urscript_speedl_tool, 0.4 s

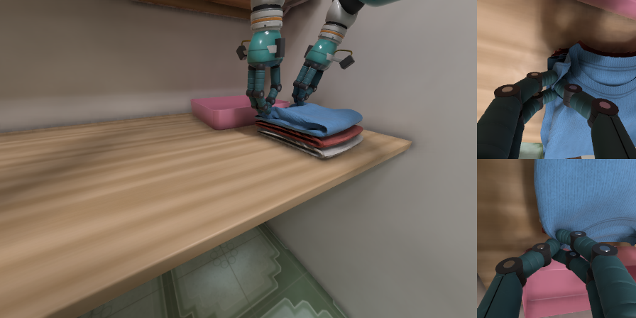R 187 72 519, -28 96 9, -74 -15 -65, 0, tips 0 -4 146, 12 7 149, -12 0 145. L 67 75 413, 8 99 8, 75 -11 65, 0, tips 0 6 147, 12 -7 148, -12 -5 147. Base. Head 2 28. Camera 953, 0 47 88, 100 0 0

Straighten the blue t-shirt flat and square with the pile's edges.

speedl(in_tool([0.005, 0.000, 0.015, 0.00, 0.03, 0.00]), a=5) # right
rq_move(255) # right
set_thumb([0.000, 0.000, 0.000]) # right
set_index([0.000, 0.000, 0.000]) # right
set_middle([0.000, 0.000, 0.000]) # right
speedl(in_tool([0.000, -0.003, 0.010, 0.00, 0.00, 0.00]), a=5) # left
rq_move(255) # left
set_thumb([0.000, 0.000, 0.000]) # left
set_index([0.000, 0.000, 0.000]) # left
set_middle([0.000, 0.000, 0.000]) # left
set_base([0.000, 0.000, 0.000])
set_head([0.00, 0.00])
